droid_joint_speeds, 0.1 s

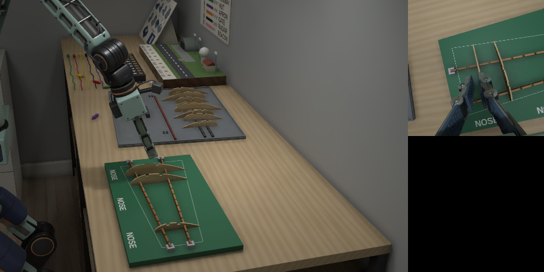R joints 33 19 -4 113 24 34 -55, 476 -253 934, 34 1 -94, 0 -100 -1, 11. Torso joints 305. Base. Camera 250 -1455 1537, 27 87 -42, 96 -28 3

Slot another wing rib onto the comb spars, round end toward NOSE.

[-0.47, -0.04, -0.01, -0.06, -0.22, -0.03, 0.64, 0.92, 0.000, 0.000, 0.000, 0.00]
